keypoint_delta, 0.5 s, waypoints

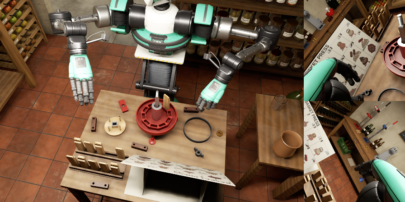R -238 719 571, -11 97 -20, 32 -16 -93, 96, tips 15 -12 123, 21 106 124, 4 106 125, -13 107 122, -28 104 102. L 228 871 618, 0 100 -1, 69 1 72, 25, tips 15 -27 125, 24 -67 126, 6 -67 126, -10 -40 66, -22 -39 60. Base. Camera 1146, 0 81 59, 100 0 0

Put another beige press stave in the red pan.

R467516507539490550517525541t500500500i500500500m500500500r500500500l500500500 L500499500503501503497500496t500500500i500501500m500500500r500500500l500500500 B500500500
